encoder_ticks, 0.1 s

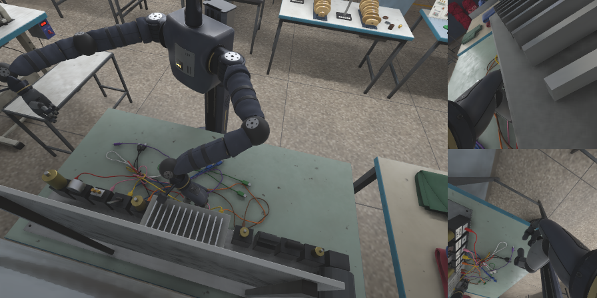R joints 85 29 -80 28 -67 98 -103, 655 -243 154, -24 91 -34, 9 -33 -94, 10, tips 18 29 107, 18 65 108, 6 43 74, -10 41 66, -22 40 59. L joints 91 56 -113 93 -116 97 -22, 516 449 35, 18 8 -98, 41 -91 0, 0, tips 18 -36 106, 18 -57 108, 6 -45 62, -10 -42 56, -22 -41 51. Torso joints 662. Base. Camera 685 677 862, -46 -34 -82, -65 76 5
3019,2374,1139,2370,1290,3166,877,10,18,29,107,18,65,108,6,43,74,-10,41,66,-22,40,59,3087,2687,763,3107,728,3154,1801,0,18,-36,106,18,-57,108,6,-45,62,-10,-42,56,-22,-41,51,662,0,0,2048

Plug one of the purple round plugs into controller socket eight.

3019,2373,1139,2369,1290,3166,876,11,17,28,106,18,66,108,6,44,74,-10,41,66,-22,40,59,3087,2689,763,3110,727,3155,1802,0,20,-54,95,22,-40,96,6,-44,63,-11,-42,57,-21,-41,51,662,0,0,2048
